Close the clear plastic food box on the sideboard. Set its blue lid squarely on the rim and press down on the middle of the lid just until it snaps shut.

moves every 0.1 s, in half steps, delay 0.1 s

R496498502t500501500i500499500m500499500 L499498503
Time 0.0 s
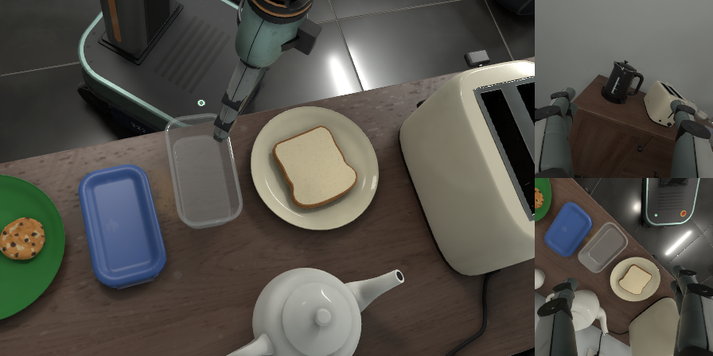C569 R519634328500600500548500588126t500425646i512574647m488574647e447542325 L661629442527512404411466470126t500575645i512426647m488426647e571611524

R496506500497504499500t500509500i500491500m500491500e493516503
R491522495492510497500t500508502i500497501m500497501e486532508
R488536492486518493500t500517504i500488503m500488503e490524506 L498498501
R485546489483526490500t500502499i500497499m500497499e486524508
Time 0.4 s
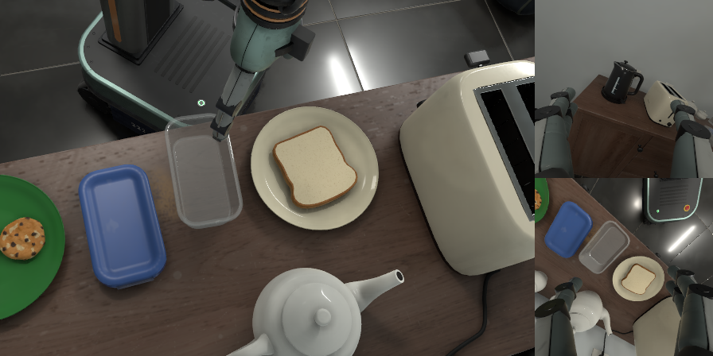C569 R518639326502600495555503584116t500435648i512568648m488568648e445547326 L661629442527512404411466470126t500575645i512426647m488426647e571611524

R483550490482528488500i500499499m500499499e476544516
R483546490480528489500t500496497i500501498m500501498e464564528
R478542487480528487500t500500499e466560529
R475536486478528487500t500516503i500487502m500487502e469548530
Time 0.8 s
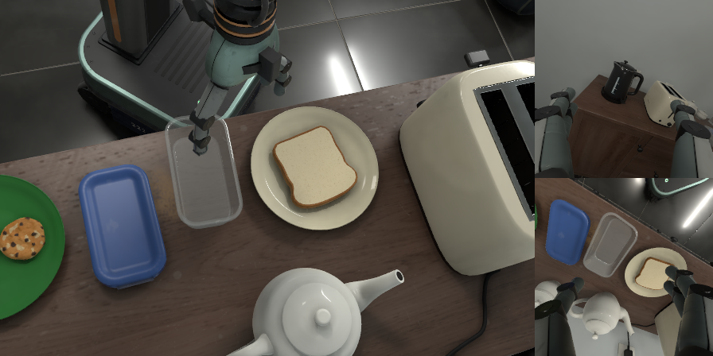C569 R515650323509597480572508569112t500435646i512564647m488564647e438558331 L661629442527512405411466470126t500575645i512426647m488426647e571611524

R472532485478526487500t500501500i500498500m500498500e471538529
R470528484478526487500t500510501i500493501m500493501
R466524481477524486500t500493498i500505499m500505499
R462524481476524484500i500504499m500504499
